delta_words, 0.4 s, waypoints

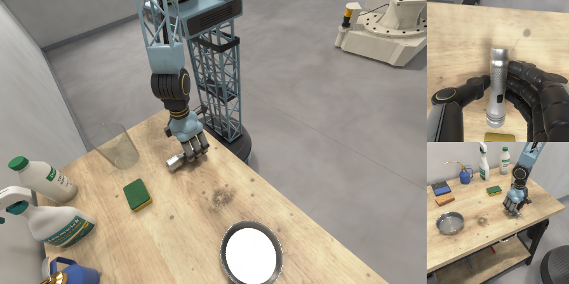R -156 552 441, -3 100 -3, 64 0 -77, 24, tips 0 -24 175, 30 24 177, 0 23 178, -30 23 178. Camera 581, -10 76 64, 99 13 0

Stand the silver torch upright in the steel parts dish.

R right 7 up 60 near 11 cw 2 tipright 2 close 15t500519492i500489497m500490496r500489496
